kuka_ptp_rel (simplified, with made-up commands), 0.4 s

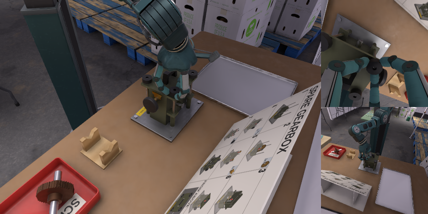R joints 75 37 49 36 -105 66, 256 -431 161, -1 0 -100, -74 -68 0, 24, tips 0 -20 151, 18 10 151, -18 10 151. Torso joints 817. Base. Camera 120 -893 571, 14 69 -70, 98 -19 1

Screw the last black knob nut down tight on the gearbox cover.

PTP_REL {A1 0.98, A2 -6.62, A3 12.04, A4 3.54, A5 9.99, A6 21.08}
GRIP(9.1)
SET_thumb({thumb_x 0.0, thumb_y 4.2, thumb_z -2.9})
SET_index({index_x -4.1, index_y -2.0, index_z -4.0})
SET_middle({middle_x 5.0, middle_y -2.0, middle_z -5.0})
